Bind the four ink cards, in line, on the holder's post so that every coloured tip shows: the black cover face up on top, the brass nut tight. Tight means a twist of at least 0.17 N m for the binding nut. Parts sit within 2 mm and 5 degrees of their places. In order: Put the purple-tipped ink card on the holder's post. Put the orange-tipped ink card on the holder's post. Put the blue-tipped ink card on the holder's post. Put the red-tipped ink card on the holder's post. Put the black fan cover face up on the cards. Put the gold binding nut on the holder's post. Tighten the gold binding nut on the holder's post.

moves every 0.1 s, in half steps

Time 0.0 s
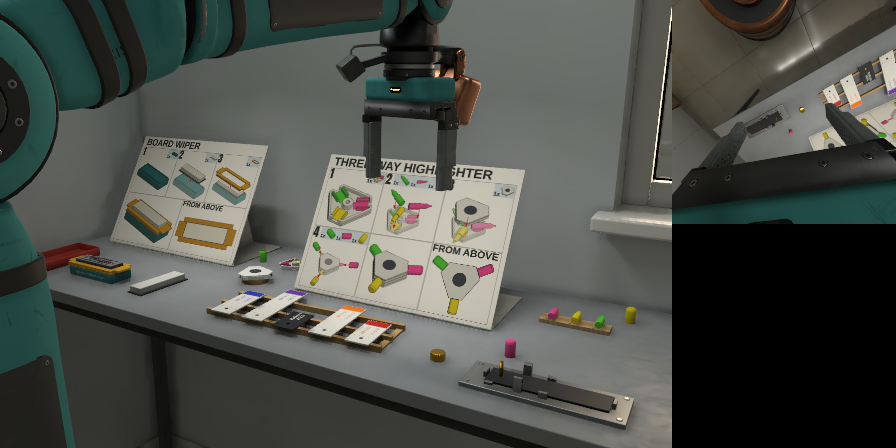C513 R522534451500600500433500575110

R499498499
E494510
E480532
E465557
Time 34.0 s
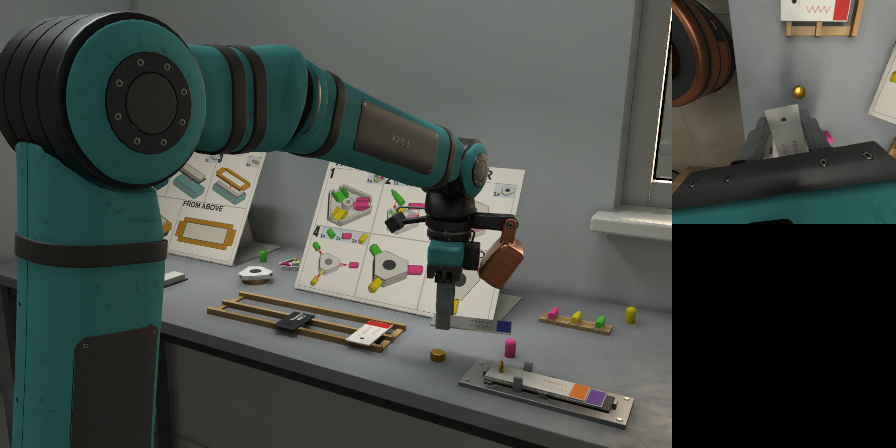C513 R540591474499600501527500596043

R607510437498542499500
R590522448499536498500
R559536465499524498500
R532544479499514498500
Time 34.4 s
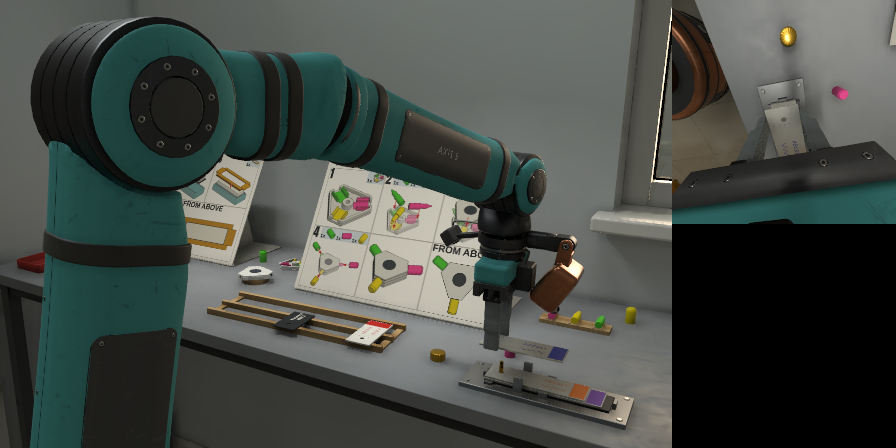C513 R558596463499600500550500587043

R511538491499506498500
R504524495
R499510498
hold
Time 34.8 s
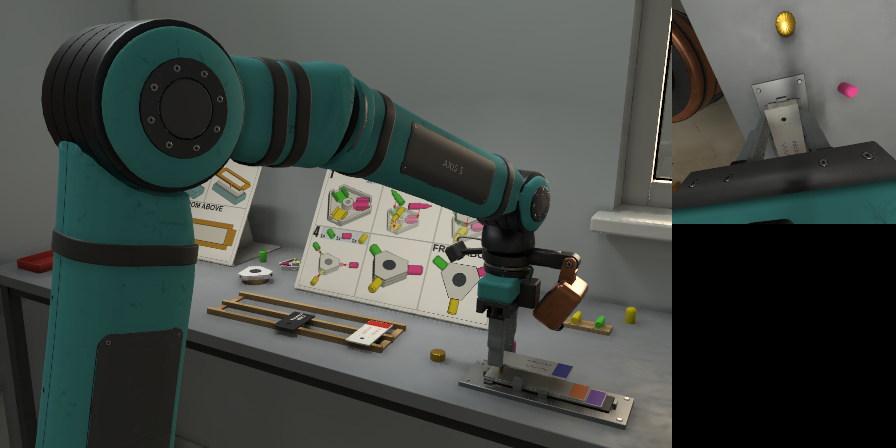C513 R559601463500600500551500586043

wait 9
R499498498
R502500496
R504504495
R502506496
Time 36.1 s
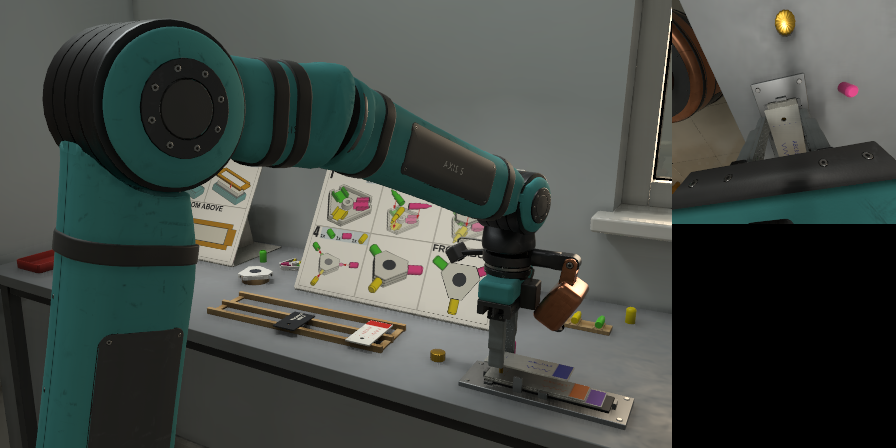C513 R560602462500600500551500586043

R499508498
R499510498
R499510498
R501508497
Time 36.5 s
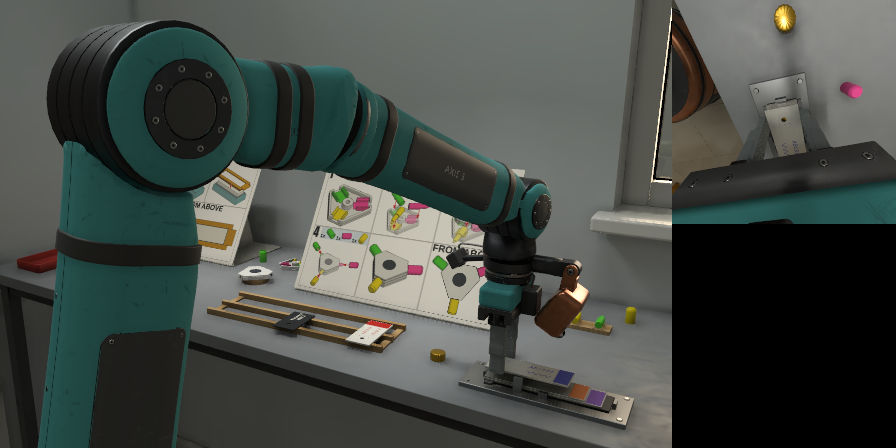C513 R560603462500600500551500586043

R499504498
R498502501
hold
R496500500
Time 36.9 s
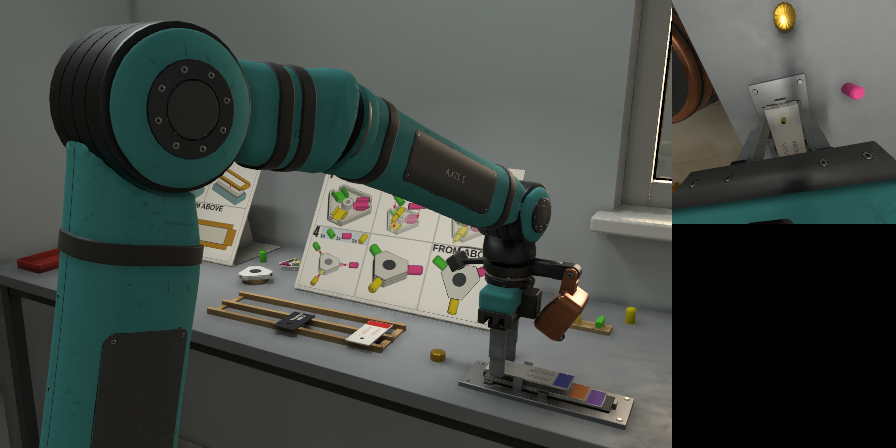C513 R560605462500600500551500586043

hold
R498498497
R500500496
R501502497
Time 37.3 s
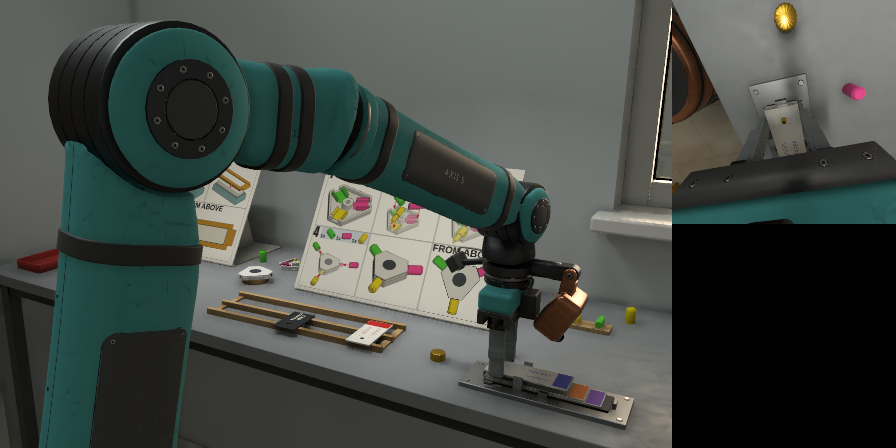C513 R559605462500600500551500586043

R500504500
R500506500
hold
hold
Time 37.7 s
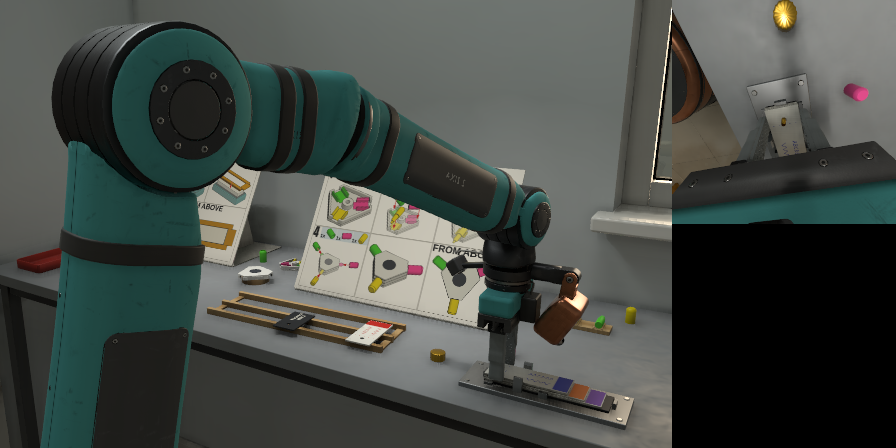C513 R560606462500600500551500586043

hold
R499498498500500500515
hold
hold
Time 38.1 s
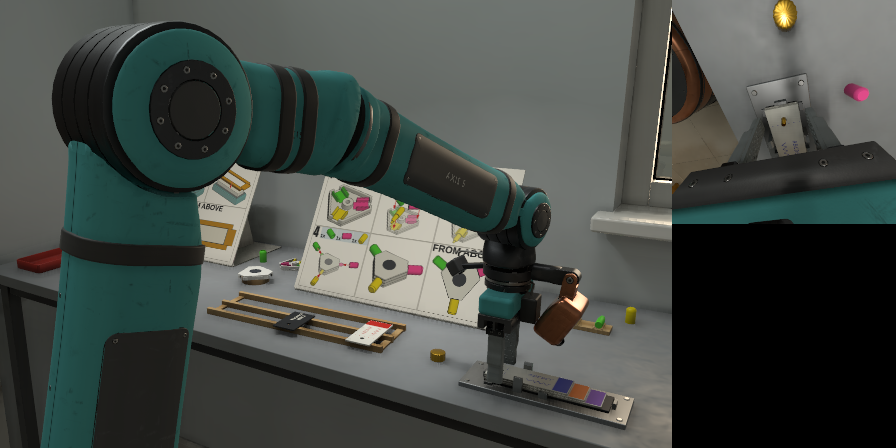C513 R560606462500600500551500586058

hold
R499494498
R497482499
R497462499
R489436504500492500500
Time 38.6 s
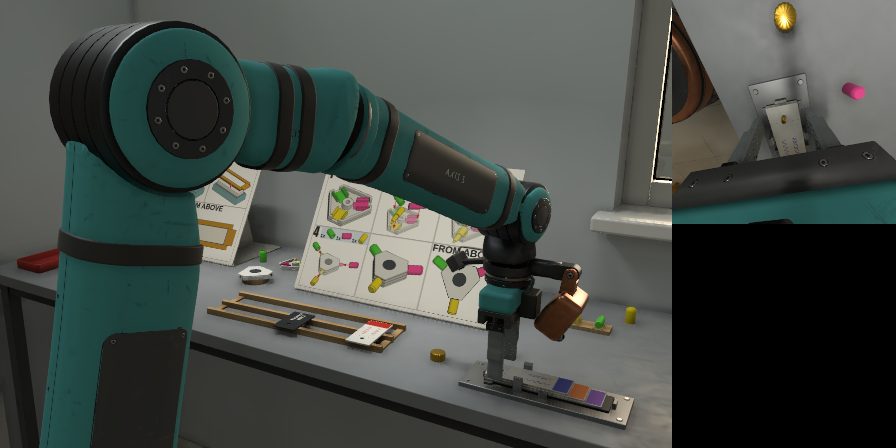C513 R560604462500600500551500586058

R478420511500482500500
R458434524500462500500
R440464536500446500500
R428488545500434500500
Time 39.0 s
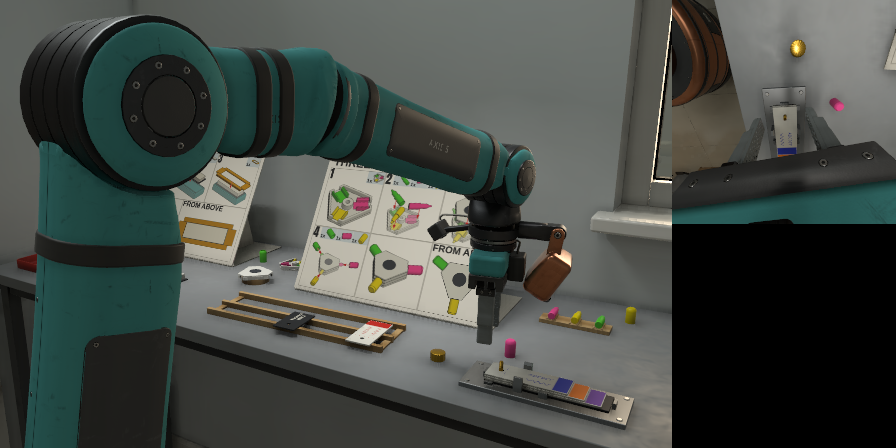C513 R553592466500600500532500595058

R425494546500432500500
R426496545500432500500
R426498545502432500500
R427500545502432502500
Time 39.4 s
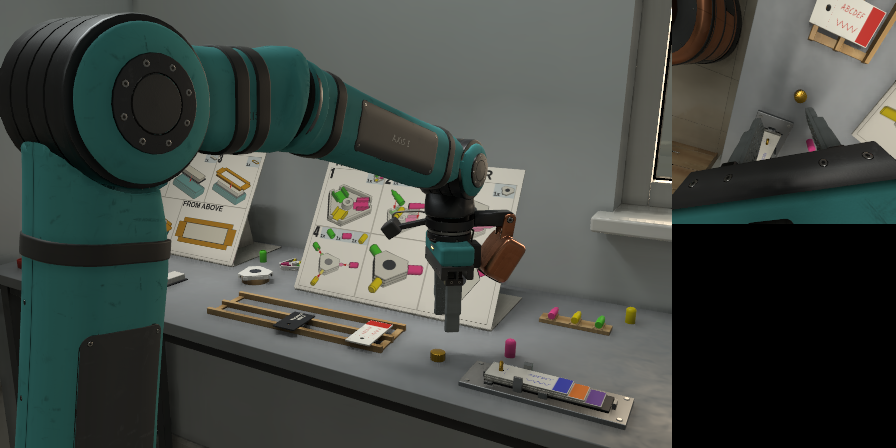C513 R539592475501600499487501599058

R428498545502432502500
R427498544500432502500
R426498545500432500500
R426498546502434501500
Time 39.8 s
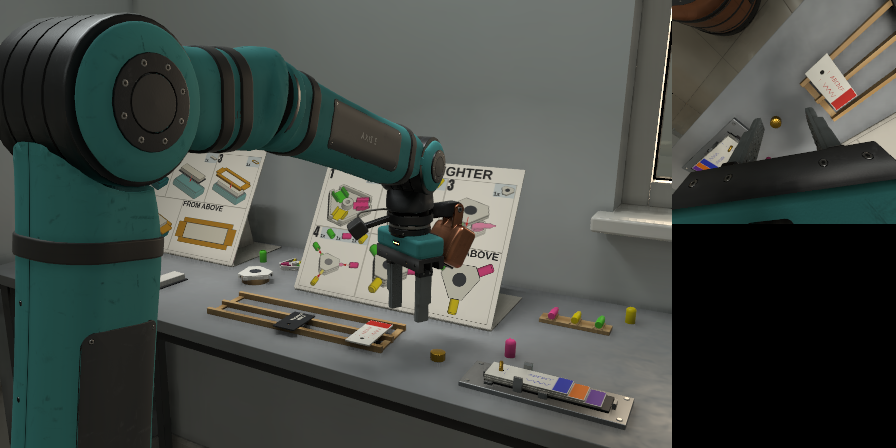C513 R527592483500600499450501587058

R426500545502434501500
R432508542502438501500
R440520536501446501500
R460536524501464502500
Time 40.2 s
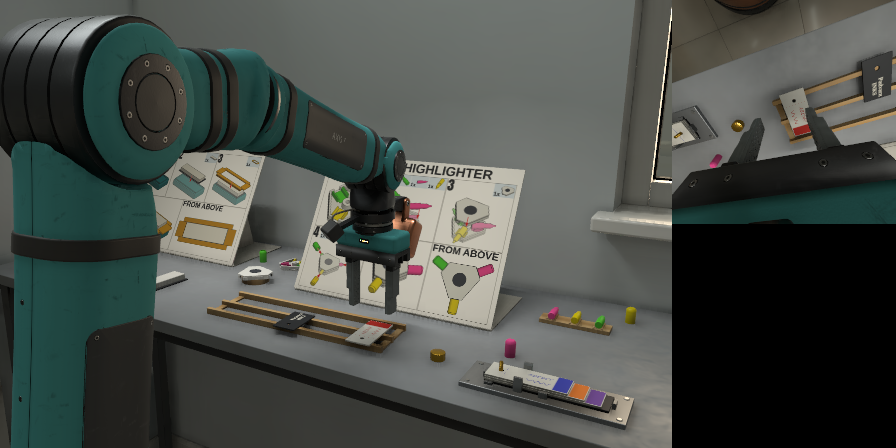C513 R513594493501600500417501555058

R479546512501480502500
R492540502
R497524499
R499508498500500500500
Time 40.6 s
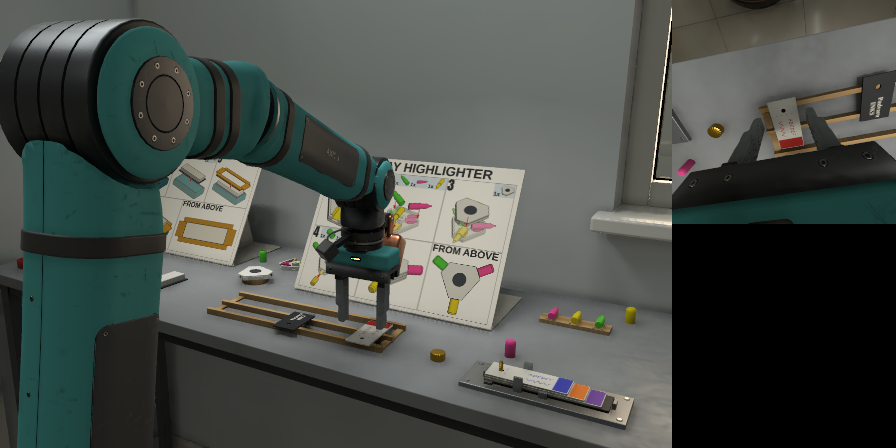C513 R510601494500600500412500548058

hold
R501498497
hold
hold
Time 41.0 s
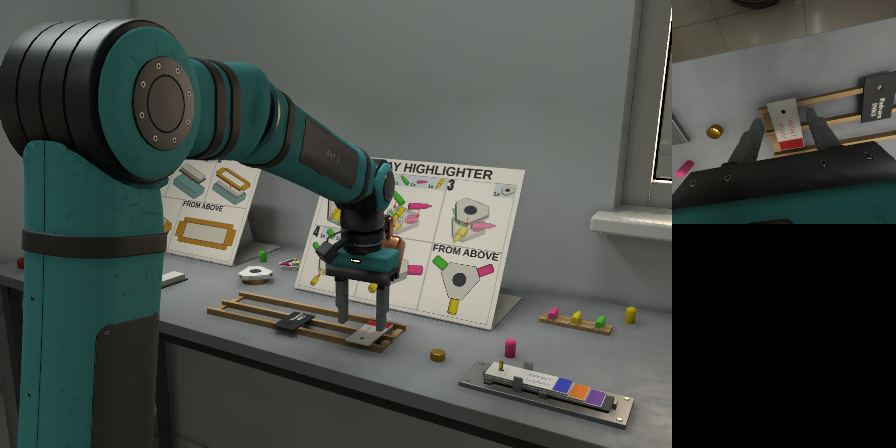C513 R510602494500600500412500548058

hold
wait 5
R501508497500500500494
R501518497500502500492
R501524497
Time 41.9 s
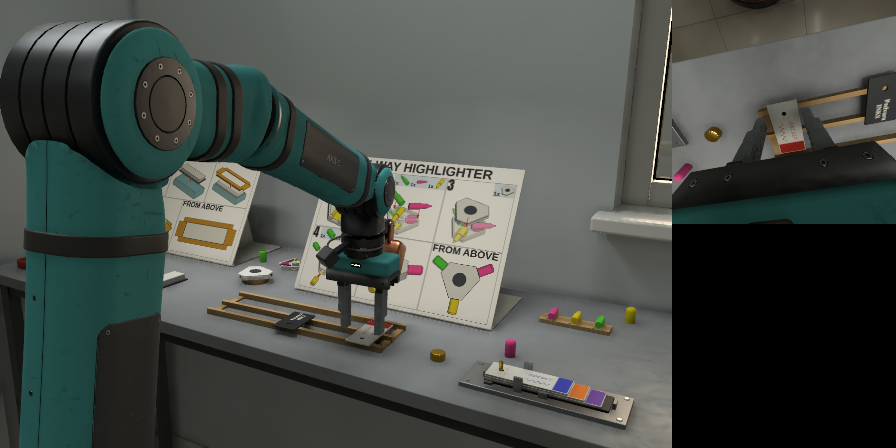C513 R510604494500600500412500548050

R499522498
R499518498
R499514498
R501506497
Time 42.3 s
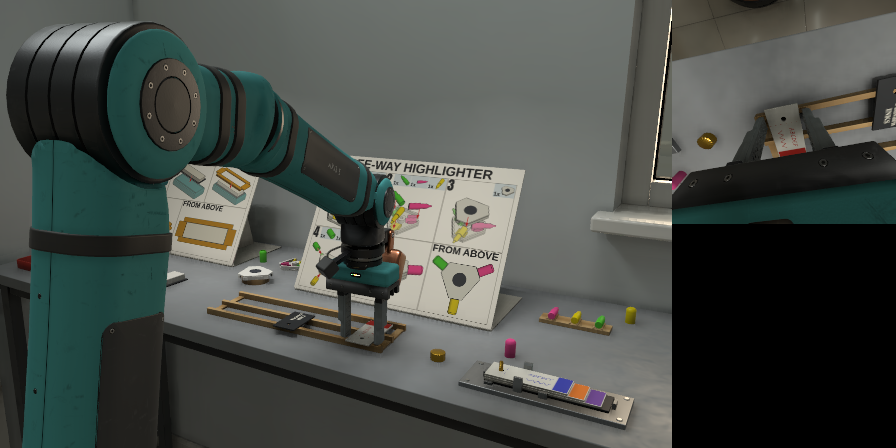C513 R510608494500600500412500548050

hold
R501498497500500500486
hold
hold
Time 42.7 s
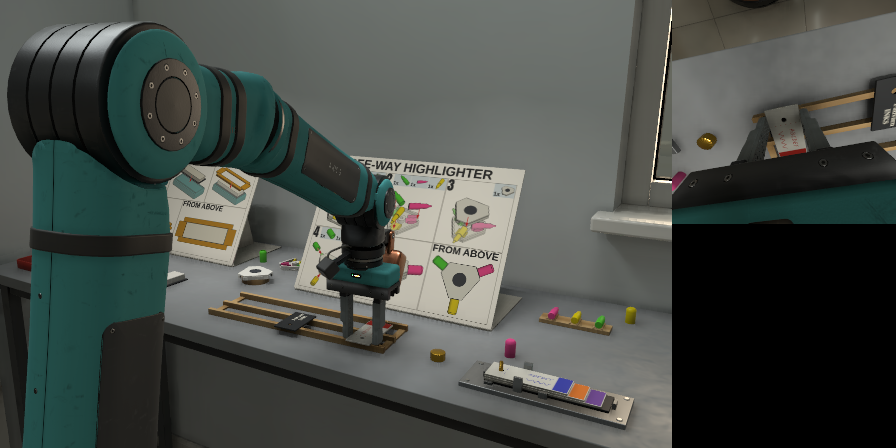C513 R510608494500600499412500548043

hold
hold
R499498498502500499493
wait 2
R499482498
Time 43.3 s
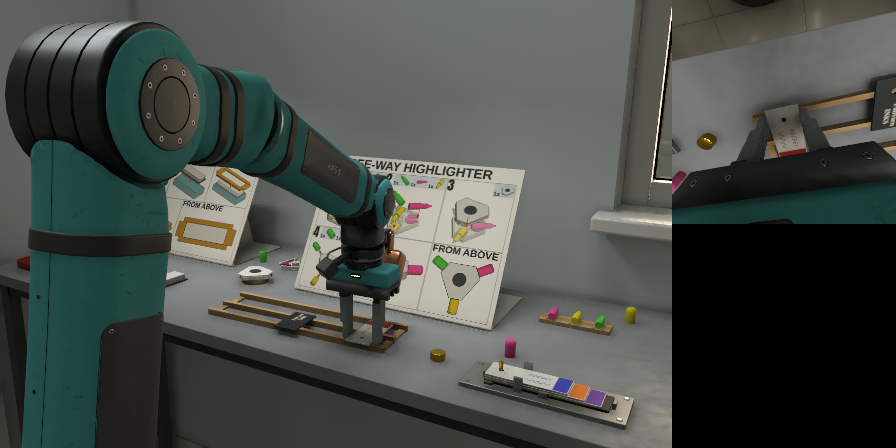C513 R510608494500600500412500548043

R501462497
R506430494500506500500
R517414489500514500500
R536426475500534500500
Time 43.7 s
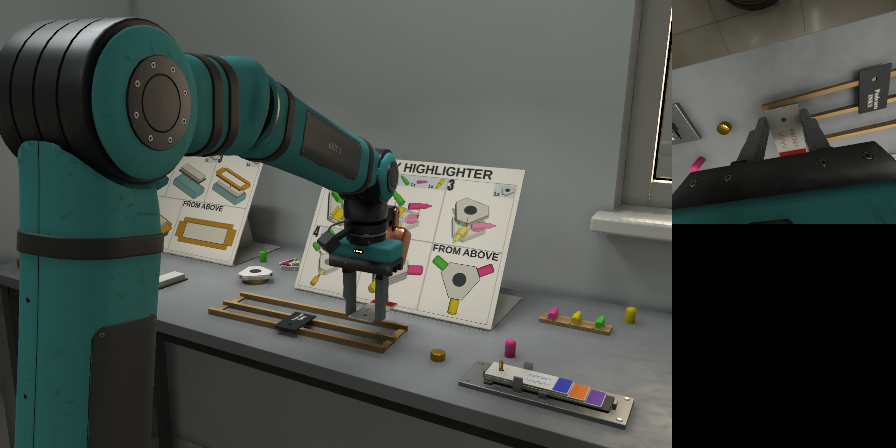C513 R512596493500600500415500553043

R556454461500552500500
R569478453500566500500
R573490450500568500500
R572496450500570500500
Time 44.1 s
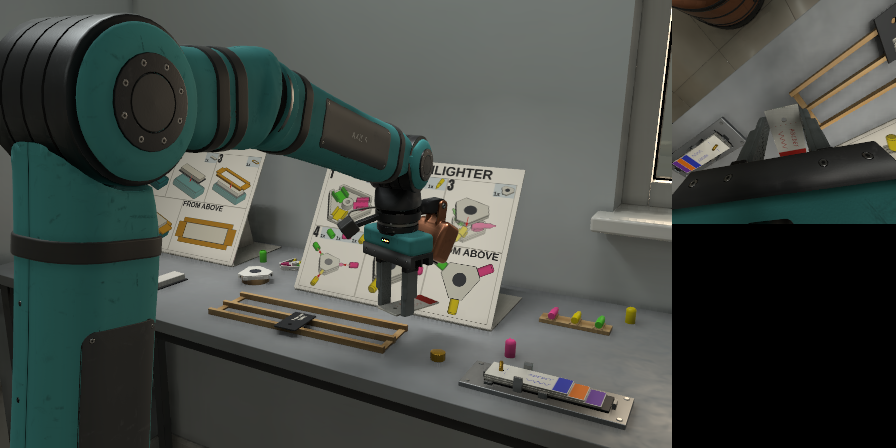C513 R523592486500600500440499580043

R573498450498568499500
R573498451498568499500
R574498452498568499500
R574498452500570500500
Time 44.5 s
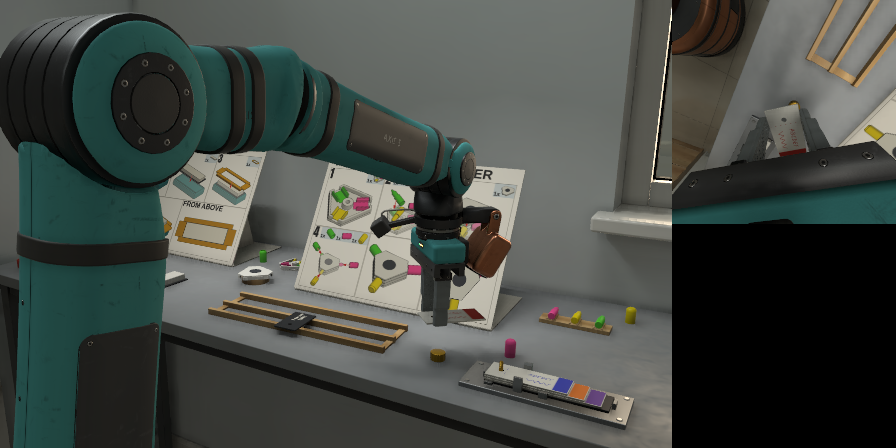C513 R538592476499600500486500599043

R573498453500570498500
R572498452498568498500
R570500451498566498500
R566508456500562500500
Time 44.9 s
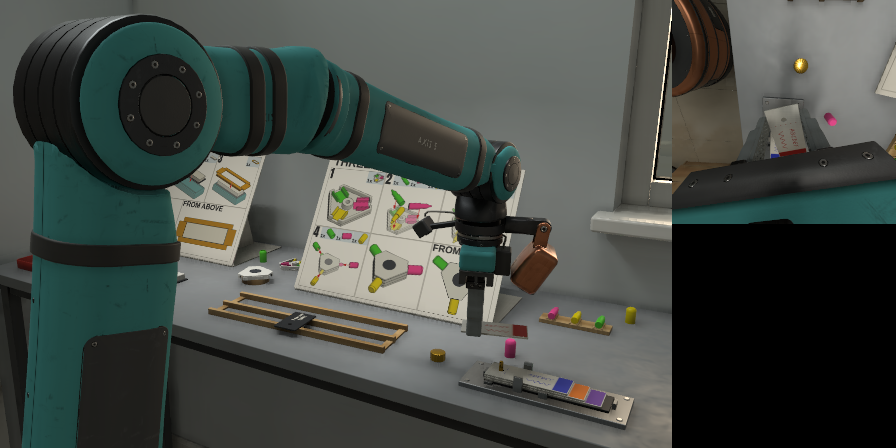C513 R552592467500600500530500595043

R558516460500556500500
R538534471499540498500
R523546482499522498500
R507542492499508498500
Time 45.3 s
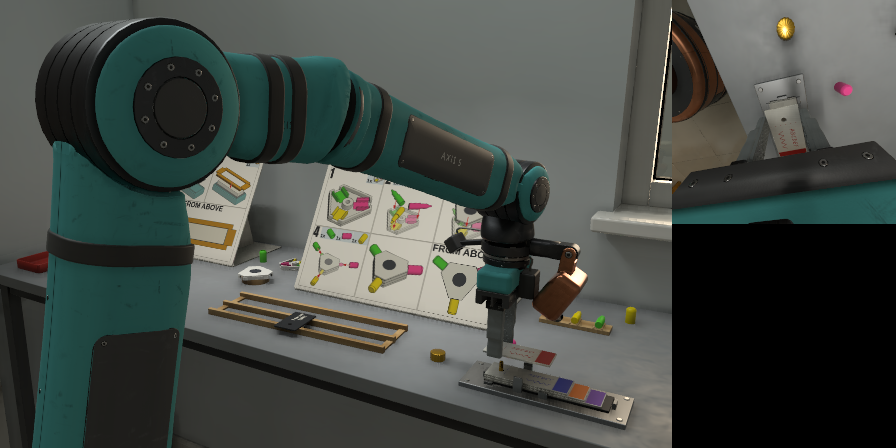C513 R559598463500600500551500586043

R502526496
R499510498
hold
hold
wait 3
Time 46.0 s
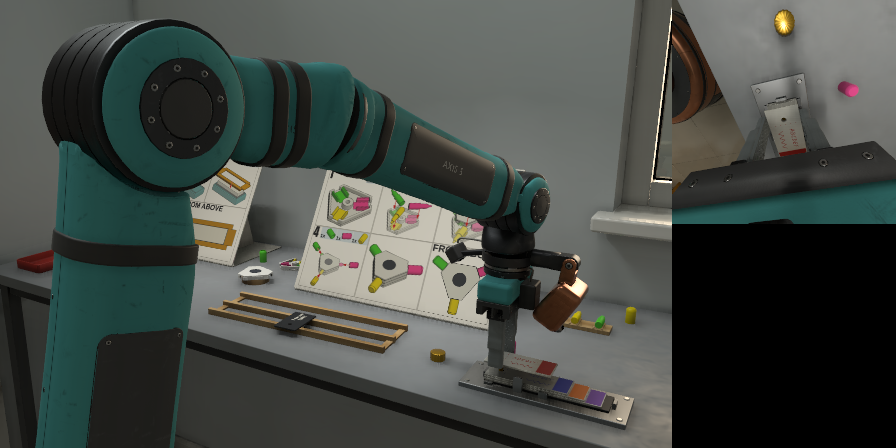C513 R559601463500600500552500585043

hold
hold
hold
R497498499
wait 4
R502498499500502500500
R503500498
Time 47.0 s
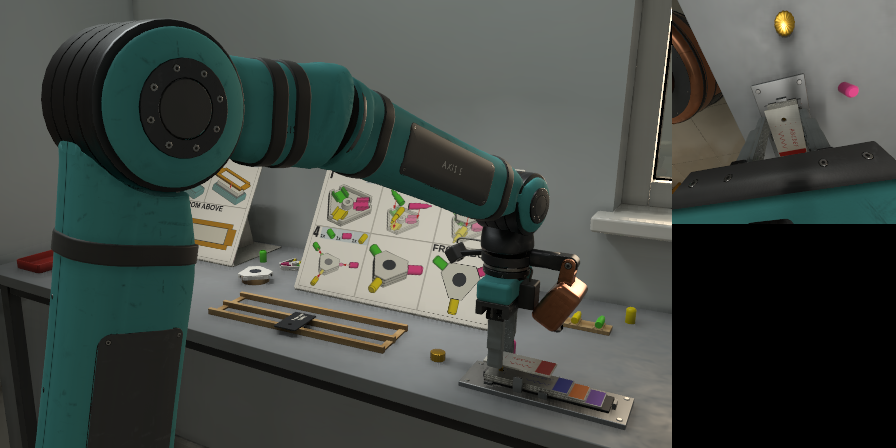C513 R559601463500600500552500585043

R503504498
R501508497
R499510498
R497510499
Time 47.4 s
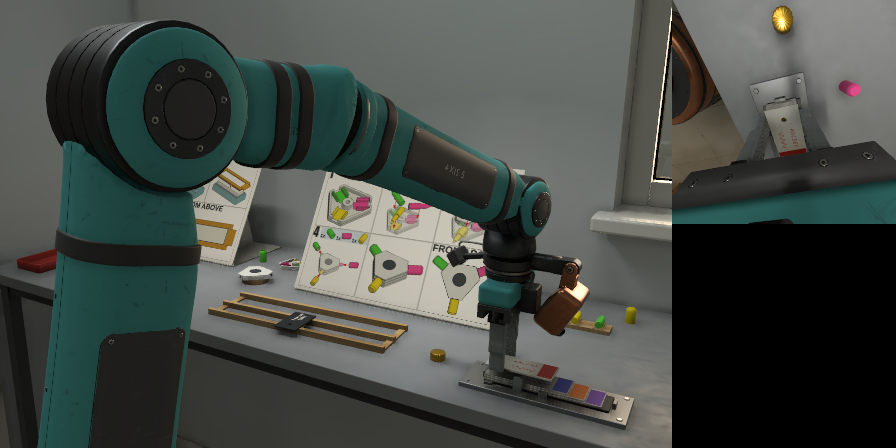C513 R560603462500600500553500585043

R499508498
R499506498
R500502500
R498500501
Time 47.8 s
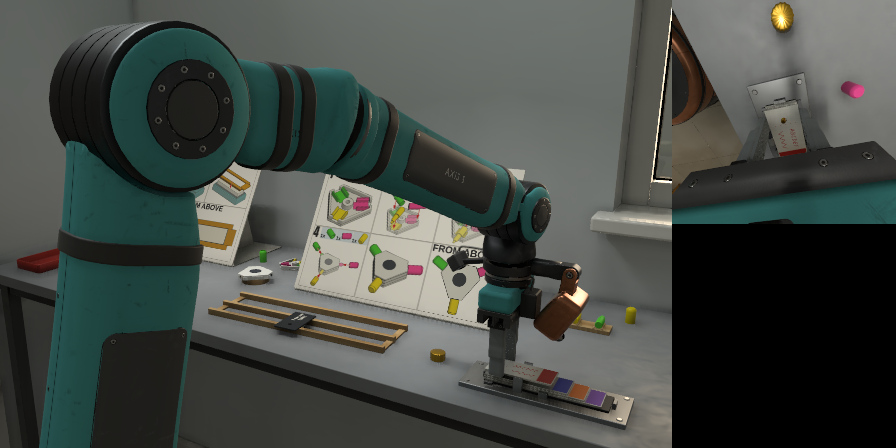C513 R560605462500600500553500585043

hold
R496500500
R497500499
R498500497
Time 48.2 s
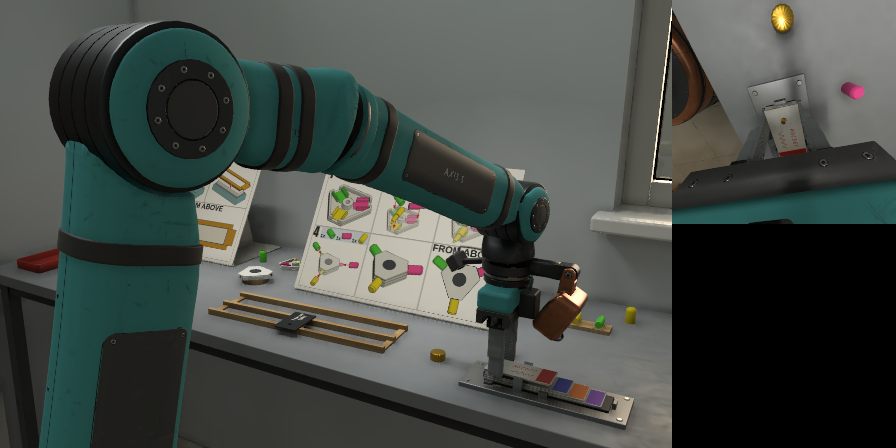C513 R559605463500600500553500585043

R498502497
R499506498
hold
hold
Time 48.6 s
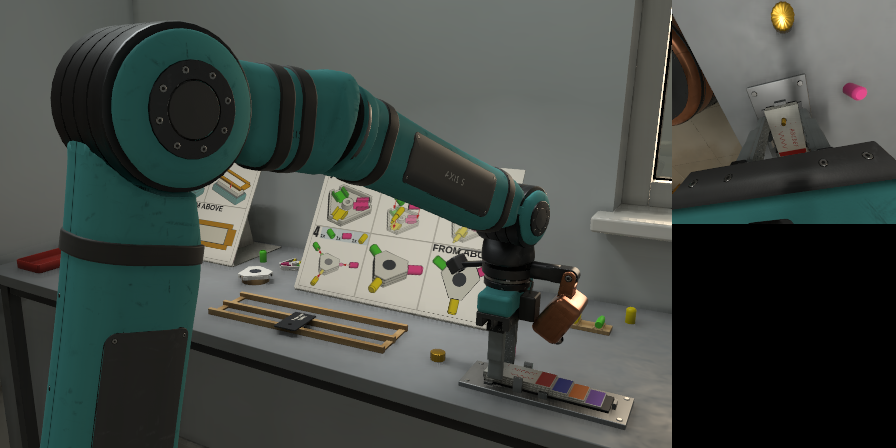C513 R559606463500600500553500585043

hold
R499498498500500500515
hold
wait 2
R499494498
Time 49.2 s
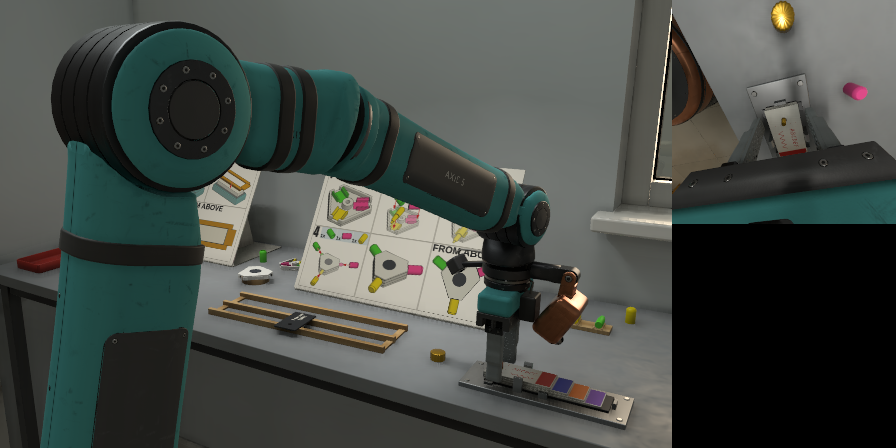C513 R560606462500600500553500585058

R499480498
R496462500500498500500
R484438508500490500500
R463424520500480500500
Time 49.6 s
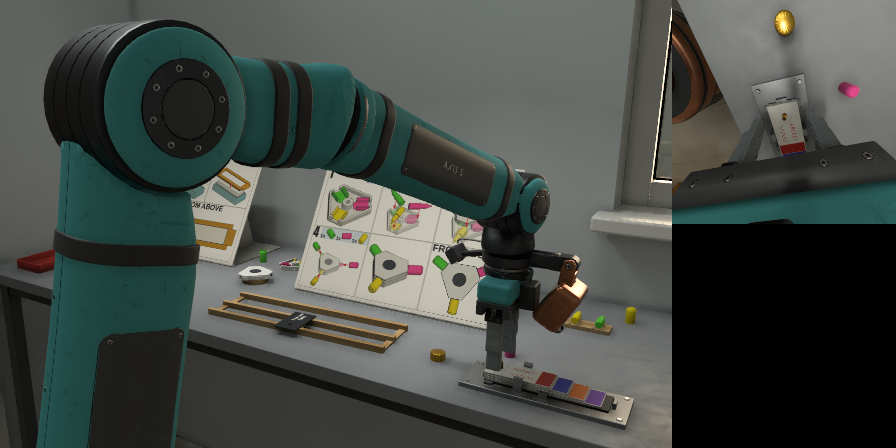C513 R559602463500600500552500585058

R431438541500462500500
R401466556500446500500
R385488566500434500500
R379494567500432500500
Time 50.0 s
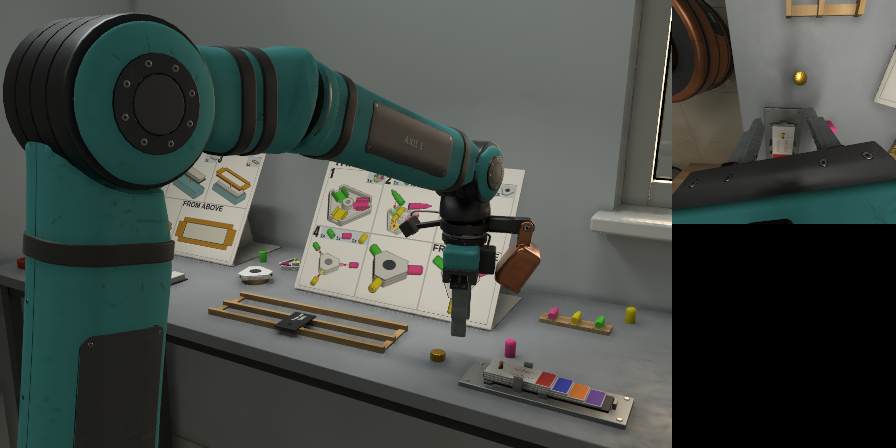C513 R543592472500600499522501598058

R379498571500430502500
R379500570502430502500
R378500570502430502500
R377498568502432502500
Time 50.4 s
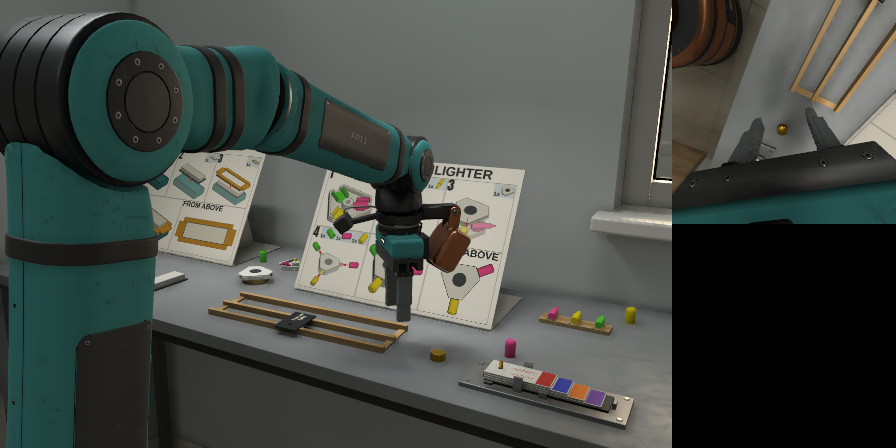C513 R520592486501600500477501597058

R377498570501432502500
R380500568501430503500
R380500568502430501500
R381502567502432501500
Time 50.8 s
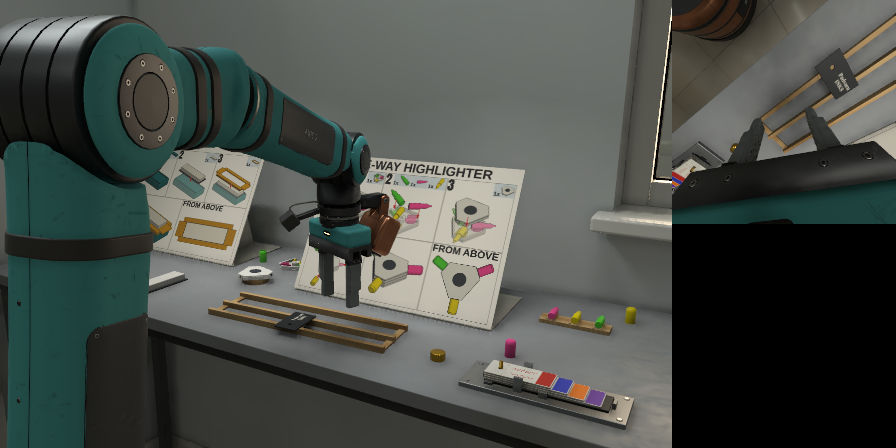C513 R498592499501600500437501578058

R390508562502438501500
R406518553500446503500
R436536536501462502500
R463548520501480502500
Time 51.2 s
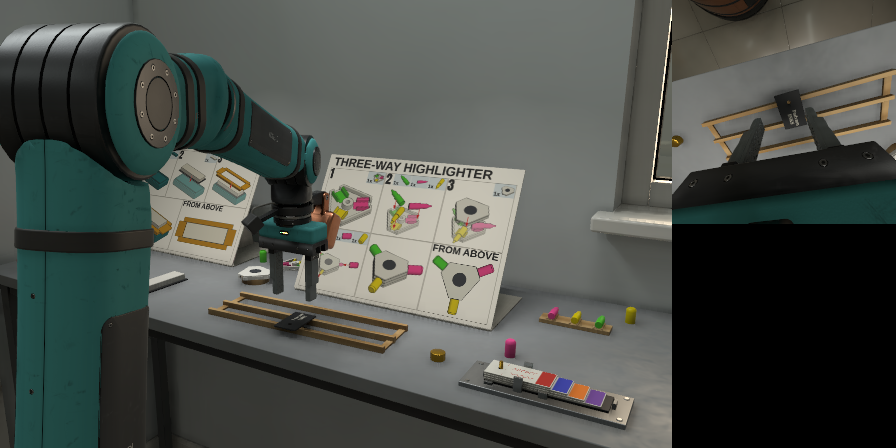C513 R480595509501600499414501551058

R484540505501492502500
R495524498
R501508497
R501502497
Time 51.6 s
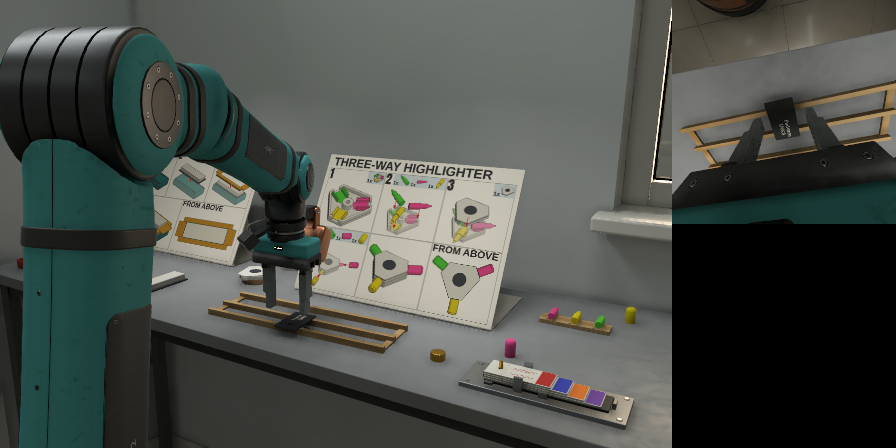C513 R478601510500600500412500548058

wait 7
R501498497
hold
hold
R503508494500500500494
